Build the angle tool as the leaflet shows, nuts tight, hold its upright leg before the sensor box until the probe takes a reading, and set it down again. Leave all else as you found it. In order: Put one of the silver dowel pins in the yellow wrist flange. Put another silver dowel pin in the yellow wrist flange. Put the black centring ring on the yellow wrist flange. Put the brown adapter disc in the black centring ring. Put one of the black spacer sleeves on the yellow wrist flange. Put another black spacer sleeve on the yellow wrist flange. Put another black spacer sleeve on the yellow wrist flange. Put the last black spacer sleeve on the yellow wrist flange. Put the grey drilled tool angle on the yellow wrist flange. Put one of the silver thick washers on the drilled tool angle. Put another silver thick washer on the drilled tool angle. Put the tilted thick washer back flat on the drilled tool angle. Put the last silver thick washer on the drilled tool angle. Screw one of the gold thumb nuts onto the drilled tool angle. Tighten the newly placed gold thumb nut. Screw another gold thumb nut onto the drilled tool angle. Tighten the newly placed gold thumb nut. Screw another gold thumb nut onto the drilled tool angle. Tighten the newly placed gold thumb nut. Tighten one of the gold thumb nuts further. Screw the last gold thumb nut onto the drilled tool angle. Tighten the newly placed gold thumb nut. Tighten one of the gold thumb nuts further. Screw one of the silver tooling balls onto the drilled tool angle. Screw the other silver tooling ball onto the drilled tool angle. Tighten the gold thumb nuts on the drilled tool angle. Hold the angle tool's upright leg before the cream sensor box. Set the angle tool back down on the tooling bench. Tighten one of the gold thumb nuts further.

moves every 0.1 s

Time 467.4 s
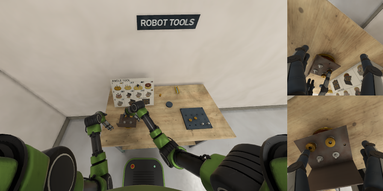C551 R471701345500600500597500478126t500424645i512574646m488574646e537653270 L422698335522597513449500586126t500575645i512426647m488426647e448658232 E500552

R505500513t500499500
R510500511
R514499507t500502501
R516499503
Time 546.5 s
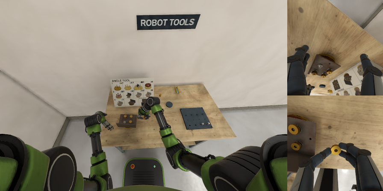C551 R496696342501600500597499526016t500483645i512517646m488515647e545655267 L422698334522597513449500586126t500575645i512426647m488426647e448658232 E500552

R429500494500493501500
R431499494500494501500
R436498493501495501500
R442498494501496501500
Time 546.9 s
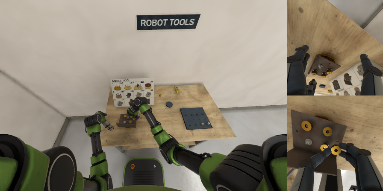C551 R475696340501600500595499532016t500483645i512517646m488515647e537652272 L422698334522597513449500586126t500575645i512426647m488426647e448658232 E500552

R449498494
R456500493500498501500
R462502492
R469504492
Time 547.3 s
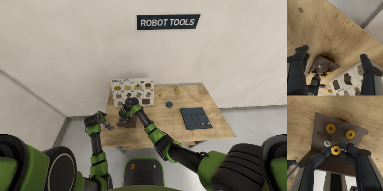C551 R462696339501600500594499534016t500483645i512517646m488515647e530649276 L422698334522597513449500586126t500575645i512426647m488426647e448658232 E500552

R476506493
R483506495
R490507497
hold
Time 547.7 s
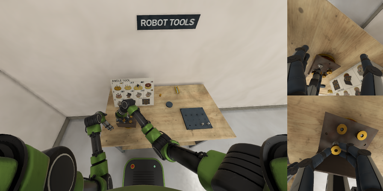C551 R455698337500600500594500534016t500483645i512517646m488515647e527648277 L422698334522597513449500586126t500575645i512426647m488426647e448658232 E500552

hold
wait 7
R502500499
hold
hold
